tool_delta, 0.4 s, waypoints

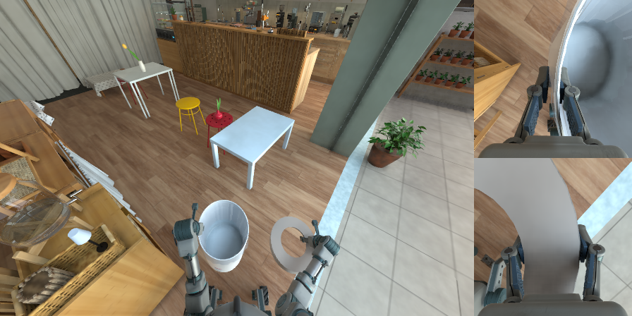R 414 1014 324, -4 90 44, 100 0 9, 57. L -183 820 308, 5 93 37, 100 -2 -6, 11. Base. Head 0 46. Camera 1599, 0 72 69, 100 0 0

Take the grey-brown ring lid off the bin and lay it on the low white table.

R500501500500500500491 L500500499498500499489 B628497439 E502501
